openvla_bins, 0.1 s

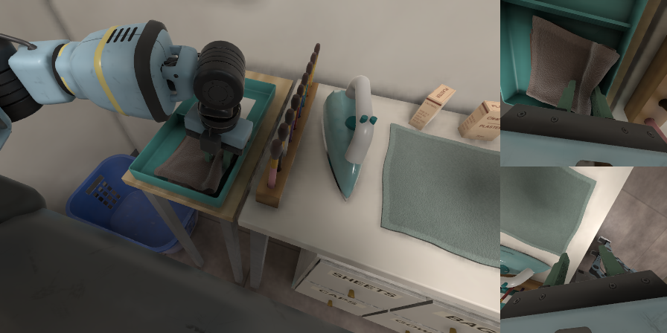R 384 67 262, 0 58 81, 31 77 -55, 57. L -68 -16 515, -13 53 84, 93 36 -9, 30. Base. Head 20 54. Camera 1274, 0 -58 -81

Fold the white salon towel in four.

128 128 128 128 128 128 131 128 125 124 127 129 127 70 128 128 128 128 128
